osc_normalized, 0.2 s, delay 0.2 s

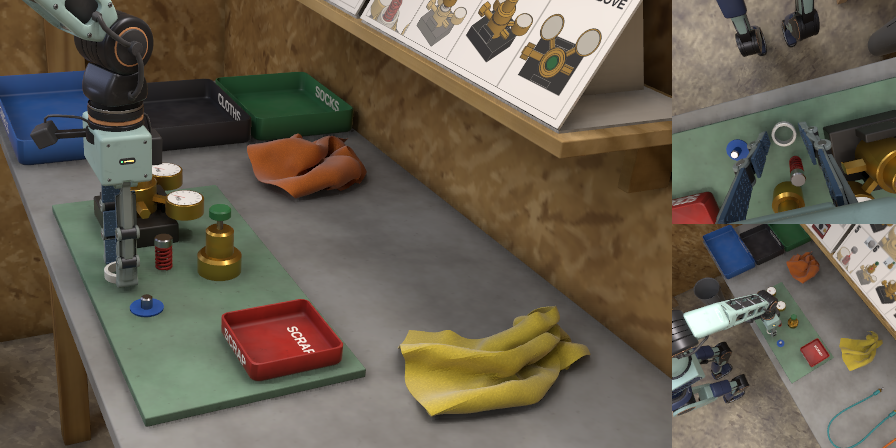R 477 -60 38, -1 0 -100, 1 100 0, 52. Camera 229 -1071 609, 43 79 -44, 89 -45 7

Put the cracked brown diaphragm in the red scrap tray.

[0.000, 0.000, 0.112, 0.000, 0.000, 0.000, 0.25]
